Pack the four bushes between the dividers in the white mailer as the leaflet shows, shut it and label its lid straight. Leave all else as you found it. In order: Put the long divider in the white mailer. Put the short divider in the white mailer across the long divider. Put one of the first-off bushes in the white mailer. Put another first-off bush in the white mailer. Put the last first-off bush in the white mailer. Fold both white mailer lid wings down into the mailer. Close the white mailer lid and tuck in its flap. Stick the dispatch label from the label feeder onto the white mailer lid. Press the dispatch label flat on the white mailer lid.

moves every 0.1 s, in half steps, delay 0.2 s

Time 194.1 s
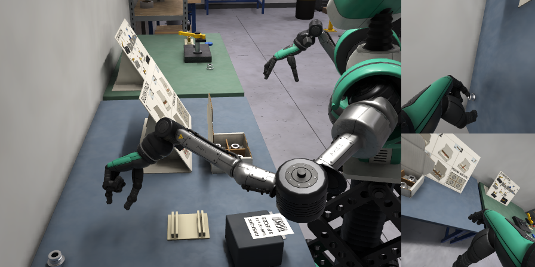C528 R577631619500600500405500530096t515488623i521606624m504606625r487607622l472604602e654644599 L448648444477585452591500458021t515479624i515428626m506457574r490460566l479461559e546610403

L516498472500492500500 B499505482
L515498470500492500500 B499505483
L513500474 B499504484
L511500478499496498500 B499504486
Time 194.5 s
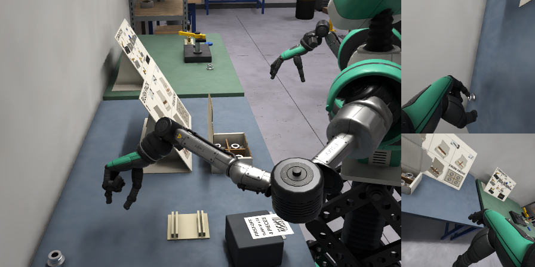C528 R583631618500600500406500535096t515488623i521606624m504606625r487607622l472604602e659644594 L448648445477585452591501458021t515479624i515428626m506457574r490460566l479461559e543608401

L509500480499496498500 B499503488
L507500484500496500500 B499503490
L507498487500496500500 B499503492
L507498489 B499502494
